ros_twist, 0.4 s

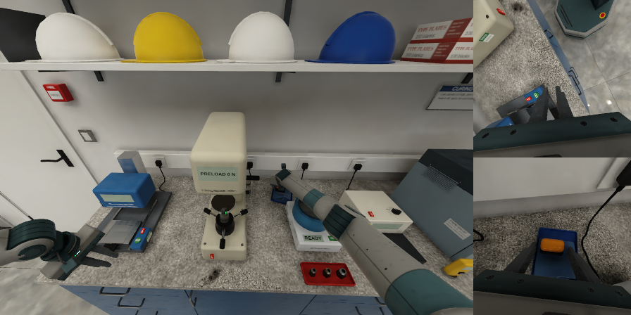R 886 -260 917, 53 -17 -83, -31 -95 0, 80. L 390 462 1041, 24 -10 -96, -89 36 -26, 19. Camera 144 5 1659, 83 2 -56, 3 -100 0

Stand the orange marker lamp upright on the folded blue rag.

right_twist: {linear: {x: -0.019, y: 0.007, z: 0.093}, angular: {x: 0.00, y: 0.00, z: 0.00}}
right_gripper: {position: 0.080}
left_twist: {linear: {x: 0.000, y: 0.000, z: 0.000}, angular: {x: 0.00, y: 0.00, z: 0.00}}
left_gripper: {position: 0.019}
